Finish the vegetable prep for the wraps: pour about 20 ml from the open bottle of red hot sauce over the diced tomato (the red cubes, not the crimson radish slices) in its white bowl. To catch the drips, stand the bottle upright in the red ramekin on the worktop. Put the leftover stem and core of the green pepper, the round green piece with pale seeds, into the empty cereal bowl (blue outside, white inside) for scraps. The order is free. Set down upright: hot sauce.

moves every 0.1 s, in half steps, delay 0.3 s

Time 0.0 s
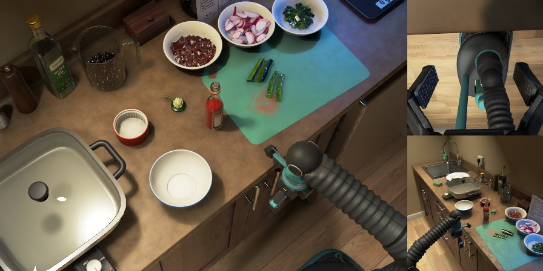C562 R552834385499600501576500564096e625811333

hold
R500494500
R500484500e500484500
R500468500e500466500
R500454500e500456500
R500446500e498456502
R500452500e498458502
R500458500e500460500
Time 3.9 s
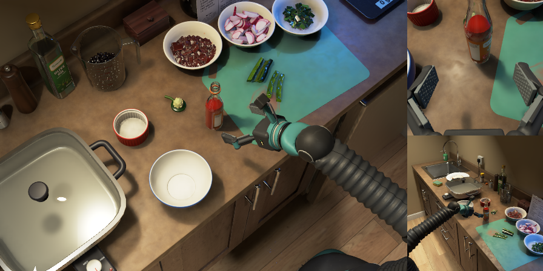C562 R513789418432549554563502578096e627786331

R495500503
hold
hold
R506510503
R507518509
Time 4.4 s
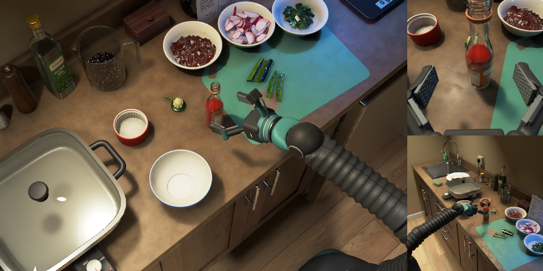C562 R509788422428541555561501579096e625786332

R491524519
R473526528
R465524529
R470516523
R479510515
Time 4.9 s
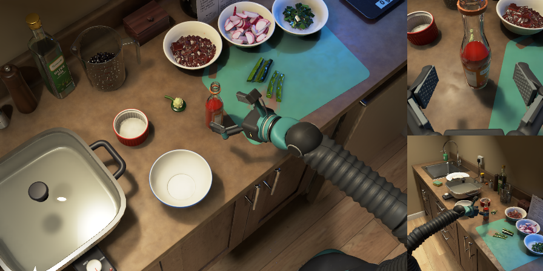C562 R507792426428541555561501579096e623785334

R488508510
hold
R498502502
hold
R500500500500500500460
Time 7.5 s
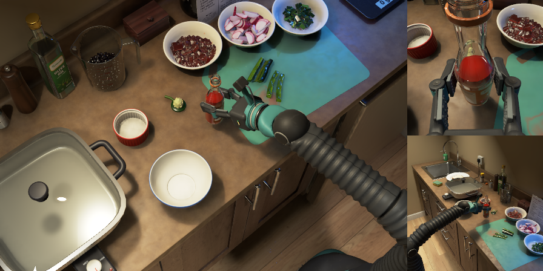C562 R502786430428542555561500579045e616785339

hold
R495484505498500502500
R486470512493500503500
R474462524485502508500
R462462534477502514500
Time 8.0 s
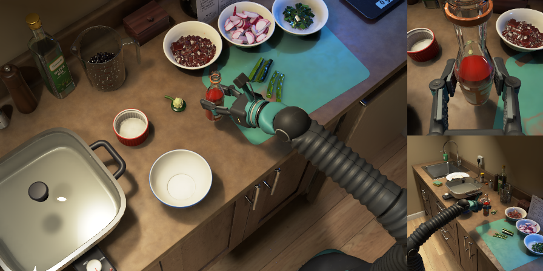C562 R501783431428541555561501579045e615785340

R457474541473502518500
R455488541470502519500
R455496539468502519500
R457498539468502519500
R457504538468502519500
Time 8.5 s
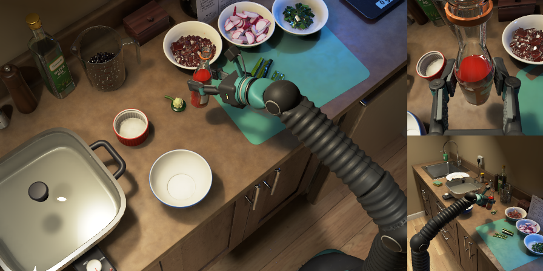C562 R491775439423544547561525575045e602786352

R460512536468504519500
R462520534468504519500
R464526533468502519500
R468534531468502519500
R471542528468502519500
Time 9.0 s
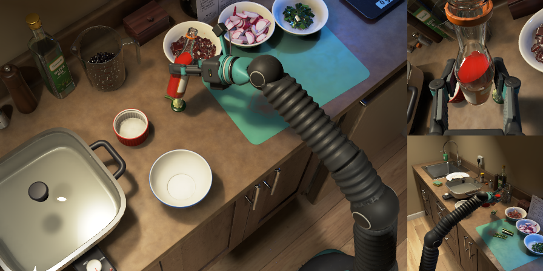C562 R480778449417543536556556561045e591790365

R471550526468502519500
R471552526470502519500
R479538519473502518500
R488518508475502514500
R496504501475500514500
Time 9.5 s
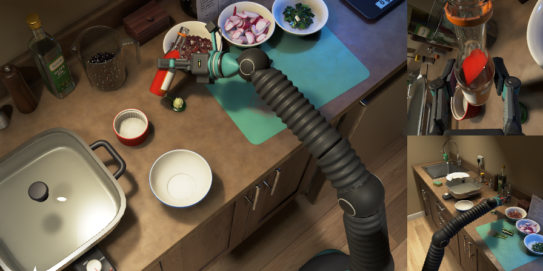C562 R471790457411536526544580539045e586794373

R500500500477500514500
R502498500478500513500
R500496498480500513500
R500496498482500513500
R502498498484500512500
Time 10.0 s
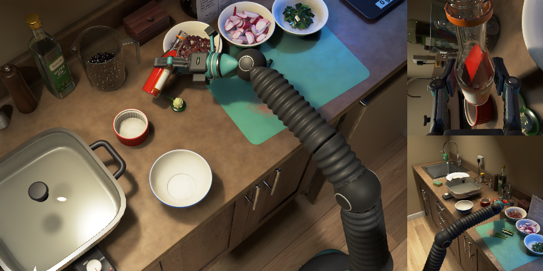C562 R470792458406530519533592520045e585795375

R502500500487500508500
R500498500491500505500
hold
hold
hold
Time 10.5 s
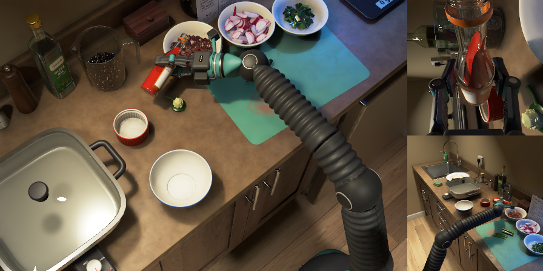C562 R470792458404524516525597507045e586795375

hold
hold
hold
hold
R502498500493500505500
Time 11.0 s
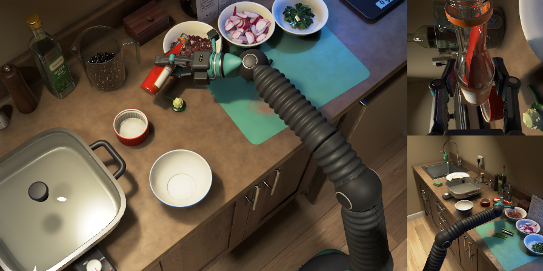C562 R470792458404524516525597506045e586795376

R502498500486500510500
R502500502484500510500
R500500502489500506500
hold
R500498498498500502500
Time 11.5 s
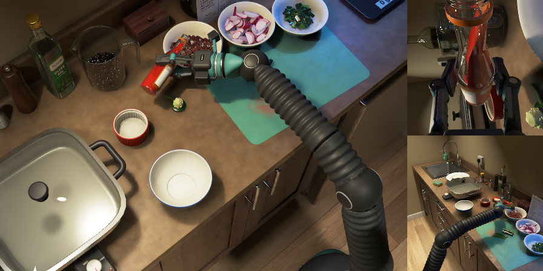C562 R470792458403520514520598499045e586795376

hold
hold
hold
hold
hold
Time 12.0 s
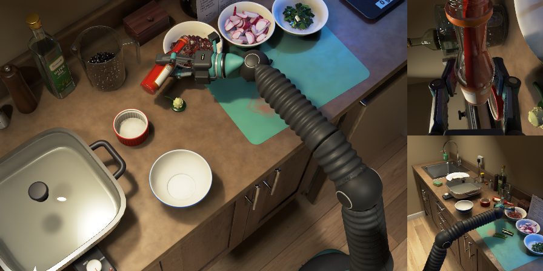C562 R470792458403519514519598496045e586795376

hold
hold
hold
hold
hold
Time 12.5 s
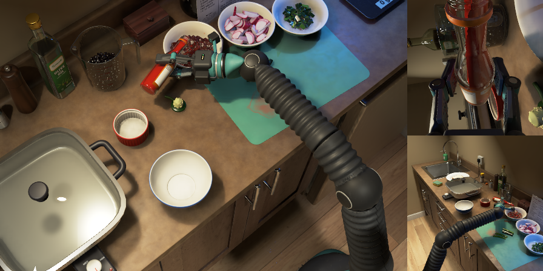C562 R470792458403519514519598496045e586795376

hold
hold
hold
hold
R500500500507500497500
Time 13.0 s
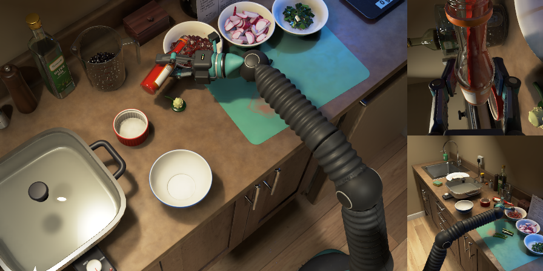C562 R470792458403519514519598496045e586795376

R500500500513500492500
R500498500514500490500
R500498500511500494500
R500500500507500497500
hold
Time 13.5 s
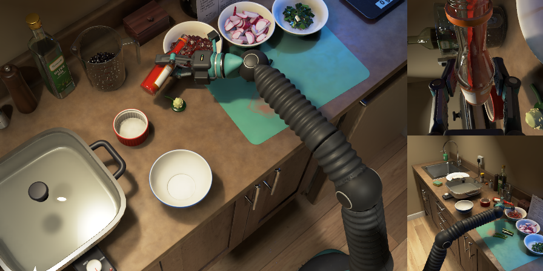C562 R470792458404522515523597503045e586795376

hold
hold
hold
hold
hold
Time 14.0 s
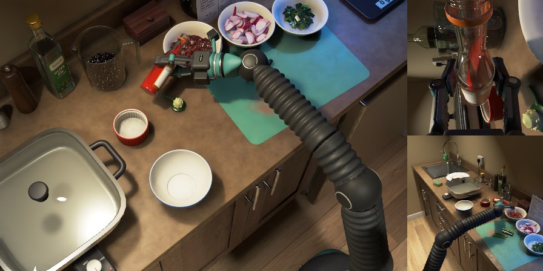C562 R470792458404523516525597506045e586795376

hold
hold
hold
hold
hold
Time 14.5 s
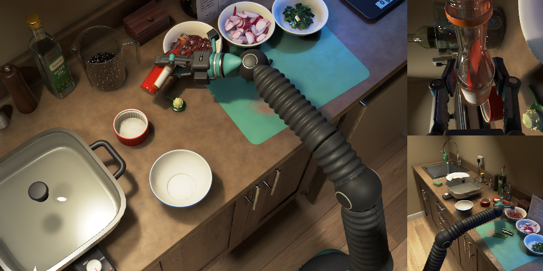C562 R470792458404523516525597506045e586795376

hold
hold
hold
hold
hold
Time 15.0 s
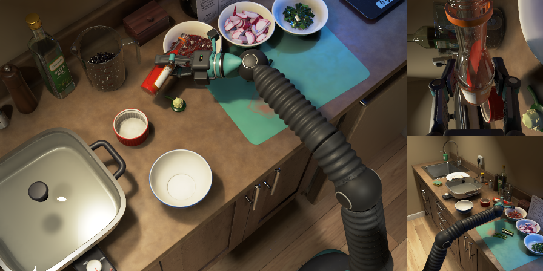C562 R470792458404523516525597506045e586795376

hold
hold
hold
hold
hold
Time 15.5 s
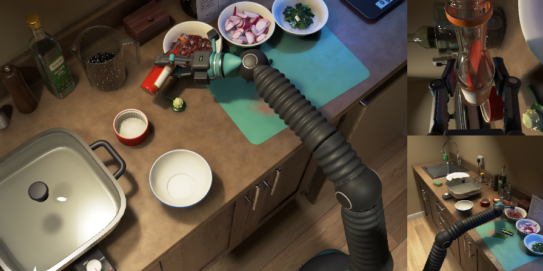C562 R470792458404523516525597506045e586795376

hold
hold
hold
hold
hold
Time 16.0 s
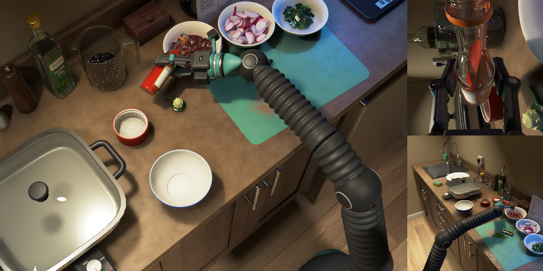C562 R470792458404523516525597506045e586795376

hold
hold
hold
hold
hold
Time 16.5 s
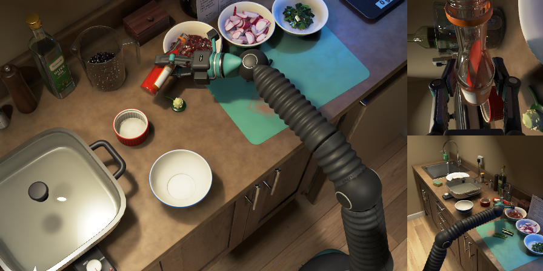C562 R470792458404523516525597506045e586795376

hold
hold
hold
hold
hold
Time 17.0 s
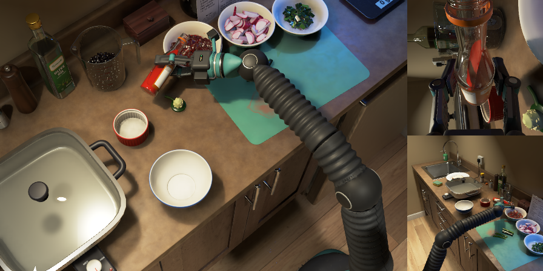C562 R470792458404523516525597506045e586795376

hold
hold
hold
R500498500505500497500
R500498500509500493500
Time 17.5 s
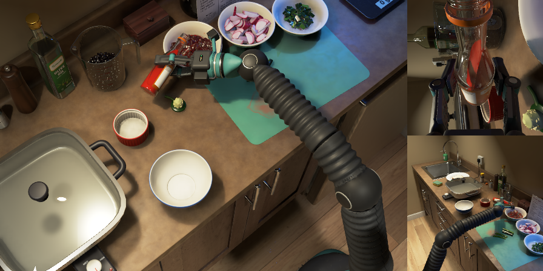C562 R470792458404523516525597506045e586795376

R500498500518500489500
R502498500525500486500
R502498498529500483500
R501498496529498483500
R494492489531496485500
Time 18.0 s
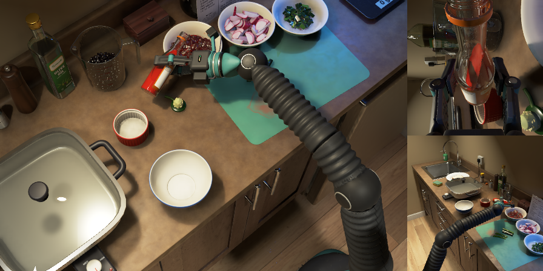C562 R470792458406529519532593518045e585795375

R489482482531492487500
R486470471532486489500
R483468467530484491500
R480464464530482493500
R477464466529482495500
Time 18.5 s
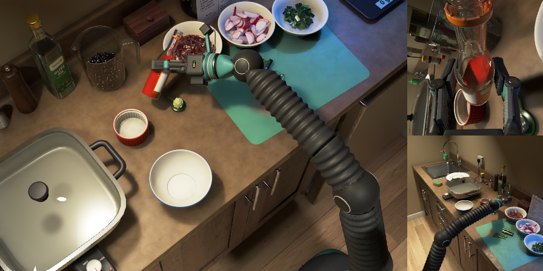C562 R468789454409535523542578546045e584795374

R477466466531482495500
R480470464532482493500
R480476462530482493500
R478480462530482493500
R476486462530482493500
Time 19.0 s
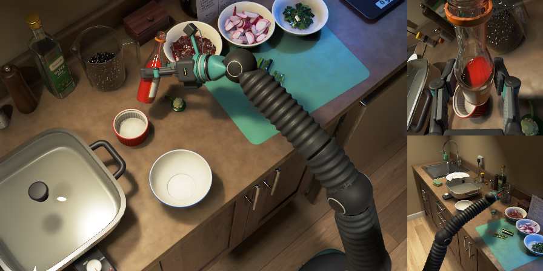C562 R462780445408536518537558573045e580796373

R476492460530482493500
R476498460531482495500
R477502458532482493500
R479504458530482493500
R477506458530482493500
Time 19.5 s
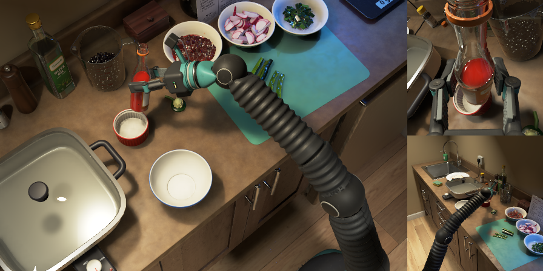C562 R456777434408538513526532591045e576797372

R478506462527484494500
R481506468523488494500
R488502476515490496500
R492500485509494497500
R497498493504496499500
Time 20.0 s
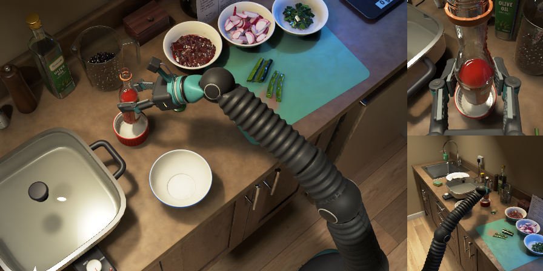C562 R450779424409541510513505599045e574797369

hold
R502498500
hold
hold
hold
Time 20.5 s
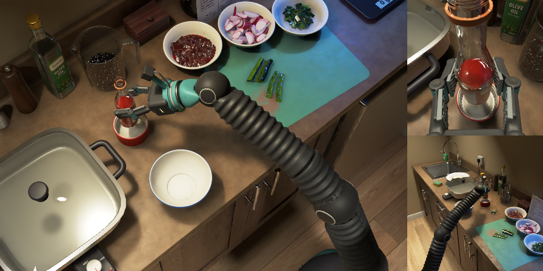C562 R448779422410542509510501600045e573797369

R502512500
R502528502
R501542504502502500500
R501552504
R504546501
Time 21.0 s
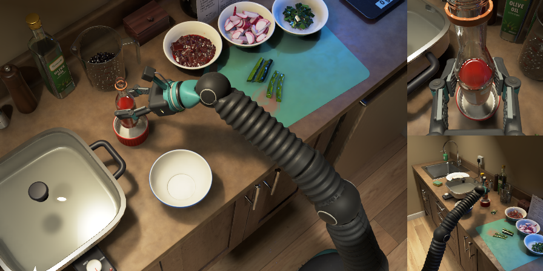C562 R449782422409541509510501600045e575796368

R502536500
R502520498
R500514498500500500537
R500506500
R500502500
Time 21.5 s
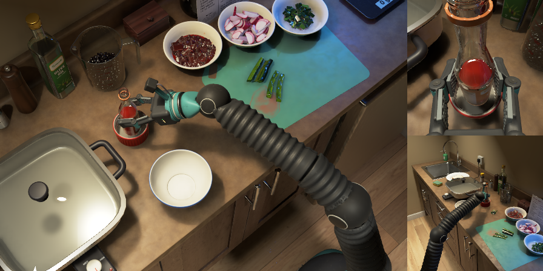C562 R449793422409541510511500599045e579794365

hold
hold
hold
hold
hold
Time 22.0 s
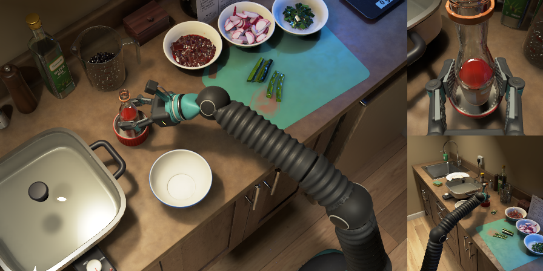C562 R449794422409541510511500599068e579794365

hold
hold
R514494498
R533486497
R560472496498500498500
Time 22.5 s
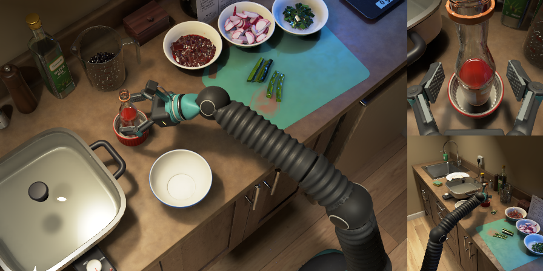C562 R449794422409541510511500599082e579794365

R580468497499502496497
R590472507496508487500
R586484522494514477494
R570496532491518468504
R557502534491520466505
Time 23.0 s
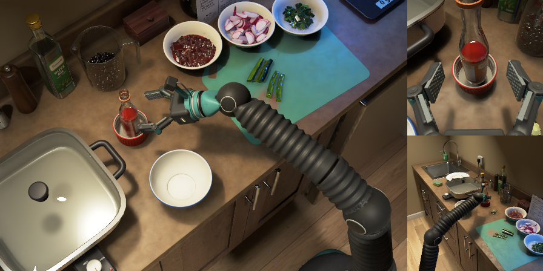C562 R465787422411545511513501599082e590789359

R551508535491522466500
R549508536491520468505
R545512534491520468500
R539520533491520468490
R526526527491518470500
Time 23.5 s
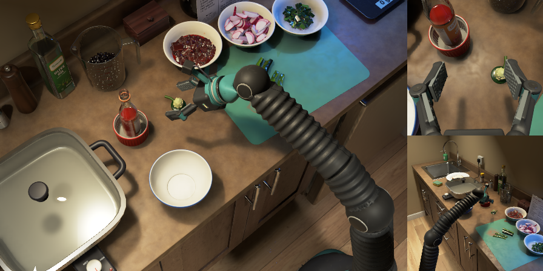C562 R482788431430569521531503595076e588791363

R512532524492514472500
R501530518493510481503
R496522512496506487500
R497512506
hold
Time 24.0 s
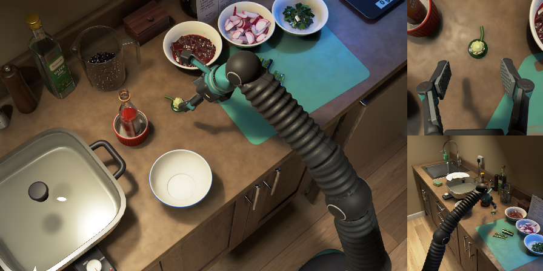C562 R488794437452585523544501590066e578796372

hold
hold
hold
hold
R493510503
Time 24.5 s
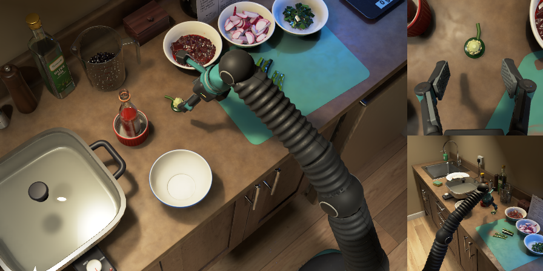C562 R488796438455586523545500589069e576797373

R487522506
R480534509
R476540508
R474542510
R476536508
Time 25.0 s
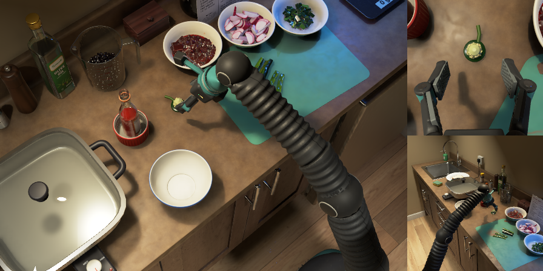C562 R485800439455586523545500589069e576798373

R485526506
R491516505
hold
R498502502
R500500500500500500460
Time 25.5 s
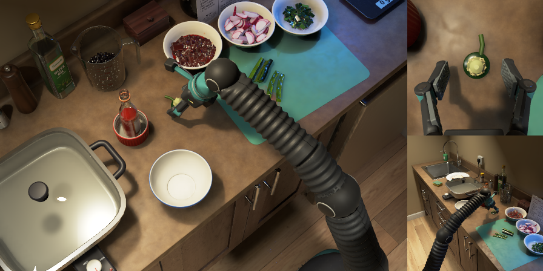C562 R480808441455586523545500589069e574798373

R500500500500500500460
R500500500500500500460
hold
R500500500500500500460
R502498500500500500460
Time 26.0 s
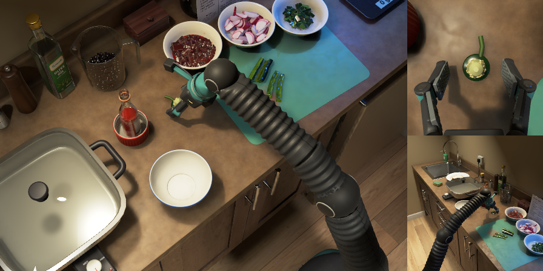C562 R480809441455586523545500589064e574798373

R502500500500500500470
R500500500
hold
hold
hold
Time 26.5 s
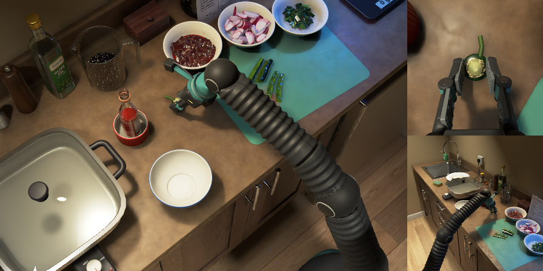C562 R480809441455586523545500589026e574798373

hold
R500486500
R500472500
R500458500
R500452500
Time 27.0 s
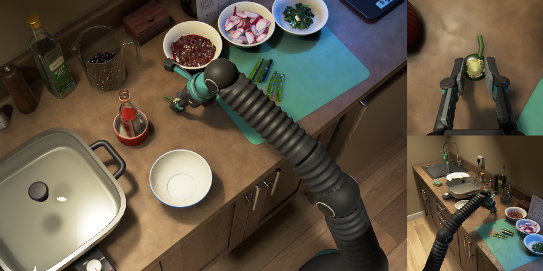C562 R480808441455586523545500589025e574799373

R500460502
R500476502
R502488500
hold
hold
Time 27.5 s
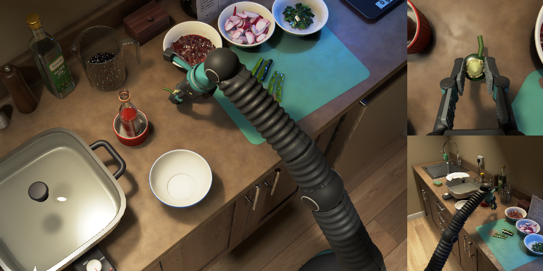C562 R480798442455586523545500589025e565806380

hold
R500490490501498504500
R501478472502496511500
R507462444505494517500
R509456422507494521500
